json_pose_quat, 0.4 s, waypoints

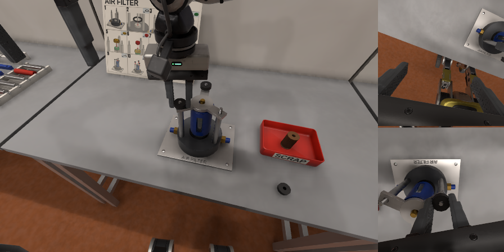R 396 52 178, 0 0 -100, -8 100 0, 27. L 332 229 314, 0 0 -100, 0 -100 0, 110. Base. Head 5 50. Camera 117 6 426, 64 6 -77, 9 -100 0
{"right": {"position": [0.396, 0.052, 0.178], "rotation": [0.002, -0.040, 0.999, 0.001], "gripper": 0.027}, "left": {"position": [0.332, 0.229, 0.314], "rotation": [0.000, 1.000, 0.000, 0.000], "gripper": 0.110}, "base": [0.000, 0.000, 0.000], "head": [0.086, 0.873]}

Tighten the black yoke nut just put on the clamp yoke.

{"right": {"rotation": [0.002, 0.054, 0.999, 0.001], "gripper": 0.000}, "left": {"position": [0.331, 0.229, 0.314]}, "head": [0.086, 0.871]}
